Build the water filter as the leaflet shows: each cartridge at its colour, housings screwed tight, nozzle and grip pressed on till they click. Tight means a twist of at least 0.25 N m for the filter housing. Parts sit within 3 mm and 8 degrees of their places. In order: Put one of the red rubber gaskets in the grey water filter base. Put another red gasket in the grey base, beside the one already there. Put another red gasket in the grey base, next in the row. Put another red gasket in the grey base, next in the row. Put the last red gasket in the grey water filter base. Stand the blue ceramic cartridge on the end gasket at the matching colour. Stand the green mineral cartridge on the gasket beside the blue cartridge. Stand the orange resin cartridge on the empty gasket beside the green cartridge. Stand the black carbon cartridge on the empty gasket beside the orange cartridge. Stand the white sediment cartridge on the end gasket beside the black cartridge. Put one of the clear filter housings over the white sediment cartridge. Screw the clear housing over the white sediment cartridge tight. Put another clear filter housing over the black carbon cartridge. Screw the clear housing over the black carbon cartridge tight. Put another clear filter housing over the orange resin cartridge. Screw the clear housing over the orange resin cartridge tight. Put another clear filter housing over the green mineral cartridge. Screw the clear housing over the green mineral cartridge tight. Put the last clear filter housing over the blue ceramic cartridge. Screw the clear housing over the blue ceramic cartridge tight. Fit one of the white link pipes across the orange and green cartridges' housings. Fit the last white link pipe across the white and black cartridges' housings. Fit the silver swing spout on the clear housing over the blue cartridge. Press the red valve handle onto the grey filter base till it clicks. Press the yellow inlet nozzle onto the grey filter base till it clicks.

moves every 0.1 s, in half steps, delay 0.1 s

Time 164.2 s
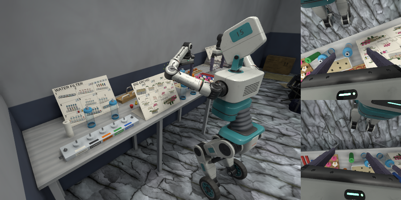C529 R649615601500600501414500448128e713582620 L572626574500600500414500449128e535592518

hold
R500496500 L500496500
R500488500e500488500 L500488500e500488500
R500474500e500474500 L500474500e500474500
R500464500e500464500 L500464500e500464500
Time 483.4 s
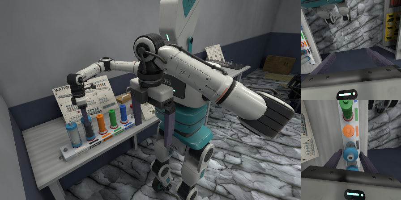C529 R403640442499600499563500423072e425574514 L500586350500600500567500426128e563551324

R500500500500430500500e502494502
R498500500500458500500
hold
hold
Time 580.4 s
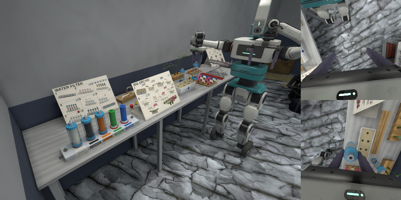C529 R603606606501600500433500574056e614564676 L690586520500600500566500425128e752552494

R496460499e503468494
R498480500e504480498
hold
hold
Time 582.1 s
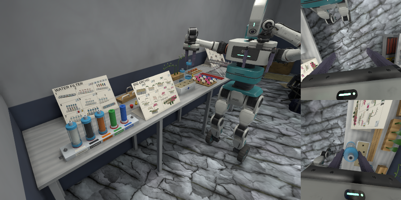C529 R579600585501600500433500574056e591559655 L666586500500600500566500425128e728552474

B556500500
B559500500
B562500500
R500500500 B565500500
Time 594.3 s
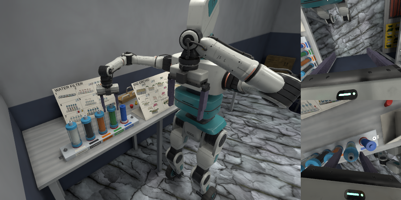C529 R433638471500600499591500541071e457572542 L532586381500600500566500425128e595551355

R500500500500410500500
R500500500500406500500e500496498
R500500500500406500500e500494500
R500500500500406500500e500498500
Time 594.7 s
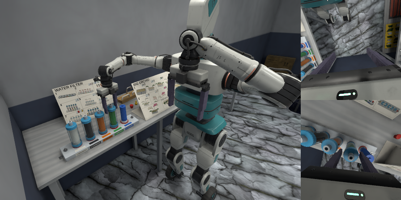C529 R433638471501600500542500591071e457572542 L532586381500600500566500425128e595551355

R500502500500406500500
R500500500500406500500
R500500500500406500500
R500500500500406500500
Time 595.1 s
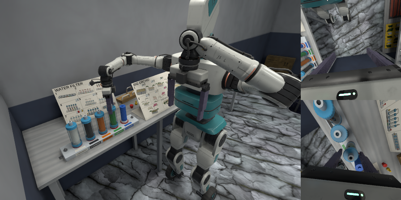C529 R433639471501600500472500596071e457573542 L532586381500600500566500425128e595551355

R500500500500406500500
R500500500500406500500
R502500500500406500500e500494498
R500500500500406500500
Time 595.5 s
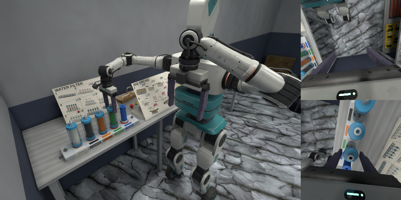C529 R433639470500600501415500553071e457573542 L532586381500600500566500425128e595551355

R500500500500406500500
R500500500500408500500
R500500500500406500500
R500500500500406500500
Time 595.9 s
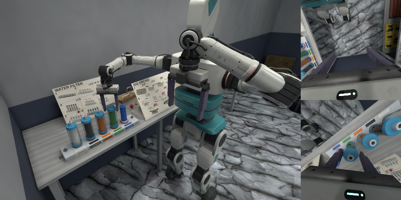C529 R434639470500600501401500483071e457573542 L532586381500600500566500425128e595551355

R500500500500406500500
R500500500500406500500e500496500 Le500500502
R500500502500406500500e500494498
R500500500500406500500
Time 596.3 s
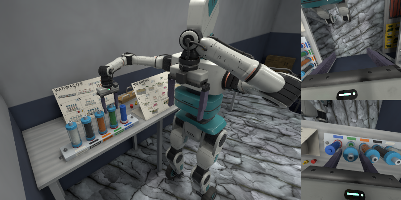C529 R434639470499600500438500422071e458573542 L532586381500600500566500425128e595551355

R500500500500406500500
R500500500500406500500
R500500500502408500500
R500502500502408500500
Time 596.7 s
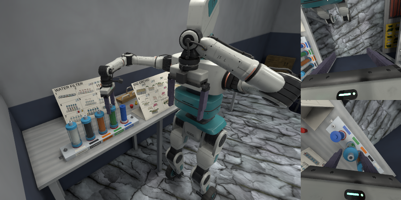C529 R434639471499600500505500400071e457573542 L532586381500600500566500425128e595551355

R500500500500406500500
R500500500500406500500e500494500
R500500502500410500500 Le498504500
R500500500500418500500e500498498
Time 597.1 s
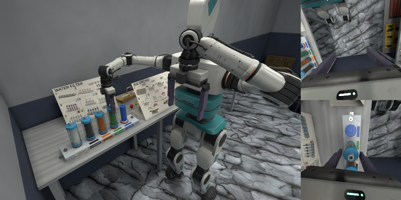C529 R434639471499600499569500428071e457573542 L532586381500600500566500425128e595551355

R500498500500430500500
R500498500500458500500
hold
hold
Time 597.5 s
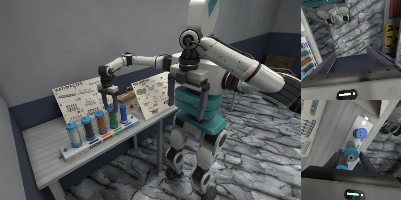C529 R434639471500600499589500455071e457573542 L532586381500600500566500425128e595551355

hold
R500500500500500500497
hold
hold
R500500500500500500497
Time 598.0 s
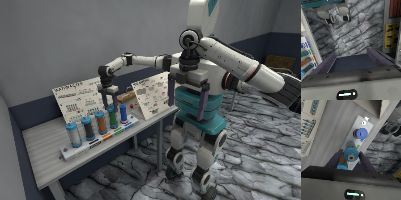C529 R434639471500600499589500455068e457573542 L532586381500600500566500425128e595551355

hold
R500500500500500500497
hold
R500500500500500500497
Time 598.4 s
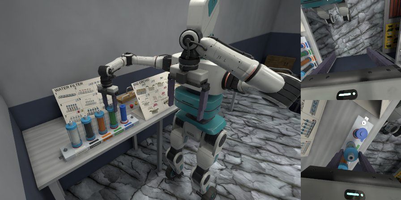C529 R434639471500600499589500455062e457573542 L532586381500600500566500425128e595551355

hold
R500500500500500500497
hold
R498500500500500500497
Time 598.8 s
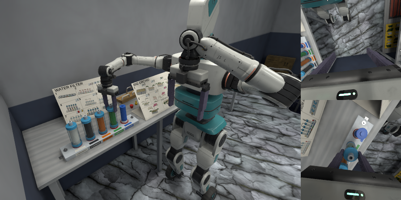C529 R434639471500600499589500455056e457573542 L532586381500600500566500425128e595551355

hold
R498500500500500500497
R498500500500500500497
hold
R498500500500500500497
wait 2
R498502500500514500500
R498504500500526500500
R498504500500526500500
R498504500500526500500
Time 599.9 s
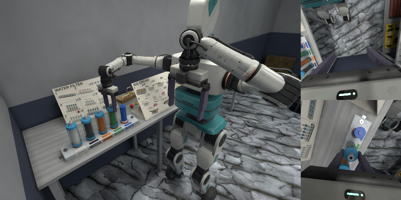C529 R434639471500600499582500443056e457573542 L533586381500600500566500425128e595551355

R498504500500546500500
R498504500500572500500
R498504500500586500500
R498504500500594500500e500496498
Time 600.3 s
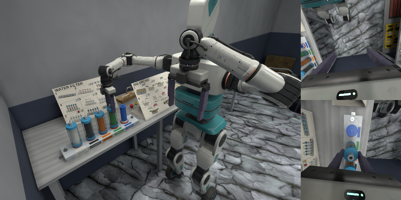C529 R434639471500600500546500411056e457574542 L533586381500600500566500425128e595551355

R498504500500598500500e500494498
R498504500500598500500e500498500
R498504500500596500500
R498504500500596500500
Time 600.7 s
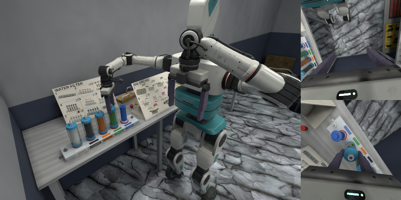C529 R434639471499600500474500403056e457573542 L533586381500600500566500425128e595551355

R498504500500598500500
R498504500500598500500
R498504500500598500500
R498504500500598500500e500494498
